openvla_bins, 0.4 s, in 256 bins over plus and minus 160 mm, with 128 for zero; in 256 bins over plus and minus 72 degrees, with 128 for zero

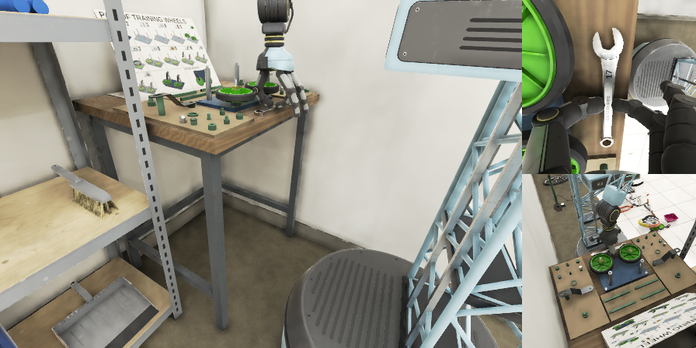R 46 -222 823, 3 90 44, 83 22 -51, 10, tips 0 -19 158, 30 95 177, 0 14 161, -30 94 176. Base. Camera 1012, 3 -87 -49

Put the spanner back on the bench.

128 128 128 128 128 128 21 128 125 130 128 128 128 128 134 131 128 128 128 128 128 128
